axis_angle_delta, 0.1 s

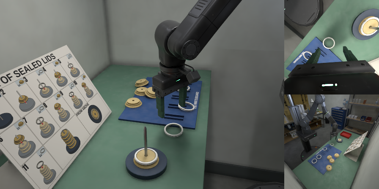R 518 179 868, 1 -11 -99, 57 82 -9, 76. Base. Camera 386 800 1226, 31 -84 -44, -94 -33 -4

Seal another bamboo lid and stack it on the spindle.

position: -0.3 -1.0 -2.5; rotation: -0.16 -0.14 -0.98 6.9
base: 0.0 0.0 0.0
